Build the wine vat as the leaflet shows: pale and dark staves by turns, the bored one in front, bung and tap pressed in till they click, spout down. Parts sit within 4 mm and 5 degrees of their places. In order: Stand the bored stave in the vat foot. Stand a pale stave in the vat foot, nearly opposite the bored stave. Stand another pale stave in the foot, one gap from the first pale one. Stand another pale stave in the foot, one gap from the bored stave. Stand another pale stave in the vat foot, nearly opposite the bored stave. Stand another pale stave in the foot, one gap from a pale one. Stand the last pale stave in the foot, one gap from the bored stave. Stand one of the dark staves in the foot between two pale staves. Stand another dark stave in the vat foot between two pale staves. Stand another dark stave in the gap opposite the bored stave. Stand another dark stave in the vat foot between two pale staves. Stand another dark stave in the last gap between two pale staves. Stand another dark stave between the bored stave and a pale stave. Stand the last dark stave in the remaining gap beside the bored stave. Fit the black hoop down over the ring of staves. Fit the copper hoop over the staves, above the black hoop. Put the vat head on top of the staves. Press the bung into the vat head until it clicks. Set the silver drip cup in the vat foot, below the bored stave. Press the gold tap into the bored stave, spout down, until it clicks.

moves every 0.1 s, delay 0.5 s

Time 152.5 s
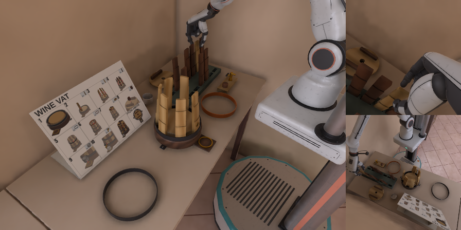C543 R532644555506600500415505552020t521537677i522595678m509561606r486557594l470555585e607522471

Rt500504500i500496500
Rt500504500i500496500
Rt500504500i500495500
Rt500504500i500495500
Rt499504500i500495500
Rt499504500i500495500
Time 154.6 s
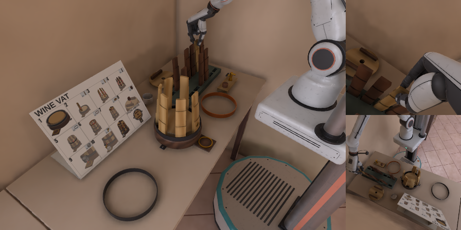C543 R532642555506600500415505552000t521553676i523579678m509562596r486557586l470557577e608521470

R530480484501499501500
R532483482500498500500
R532488482499496500500t502515495m500501499r499502499
R534493481499495500500
R534495479499494499500
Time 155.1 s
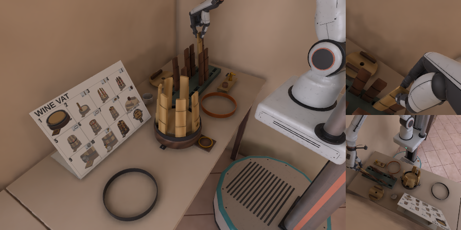C543 R536630553505600500415504552000t521553676i523579678m509563590r486559581l469559573e612516464

R532496477499493499500
R524497472499492499500
R512499466499491499500
R501499462499490499500
R493500463499490500500
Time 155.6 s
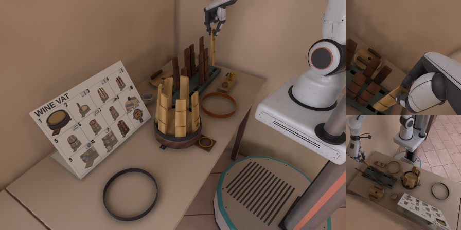C543 R554623543504600502412502547000t521553676i523579678m509564589r485561579l469560572e623509451

R489499464499490500500
R488499462498490500500
R488499462499491500500
R488500462499491500500
R488501461499490500500
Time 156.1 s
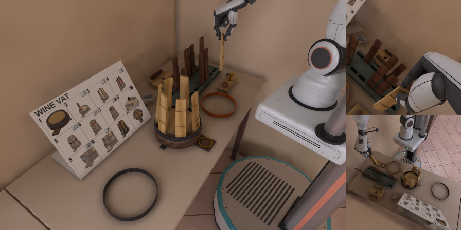C543 R561622526504600503406503533000t521553676i523579678m509564589r485561579l469560572e629506439

R488500462499491501500
R487499462498491501500
R486499463498490501500
R486500464499490501500
R486499464499491501500
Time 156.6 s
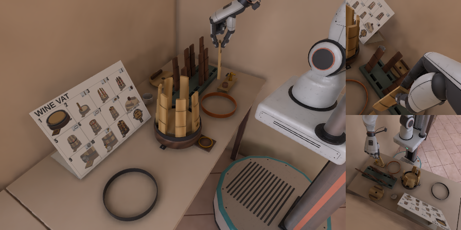C543 R555622505504600504401503516000t521553676i523579678m509564589r485561579l469560572e633505430

R486499463499491501500
R487498462499491501500
R487498462499491501500
R486498462498491501500
R485499463498491501500
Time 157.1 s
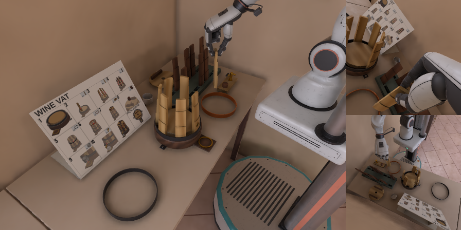C543 R548622485503600504400503498000t521553676i523579678m509564589r485561579l469560572e637505424

R486500464499491501500
R485501464499491501500
R482502464499493501500
R480504468498495500500
R480505474498497500500
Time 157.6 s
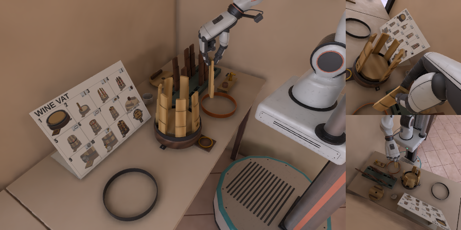C543 R540622464502600505402503481000t521553676i523579678m509564589r485561579l469560572e642505421

R483504480499498501500
R485502483
R487501487499499501500
R490501491499499501500
R494501495
